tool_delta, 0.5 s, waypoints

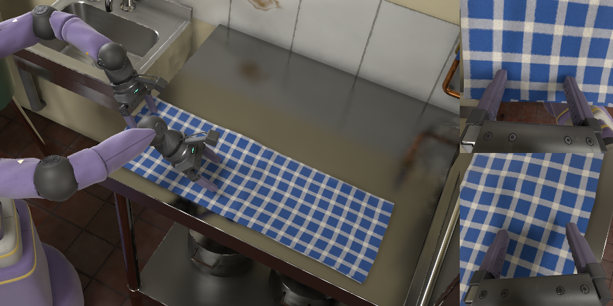R 28 1018 770, 73 68 -5, -9 1 -100, 68. L -144 1053 956, 37 90 -21, -49 0 -87, 68. Camera 1949, 5 78 63, 100 -6 0

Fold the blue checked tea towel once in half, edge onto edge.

R526501552506509492500 L499500502500499500501
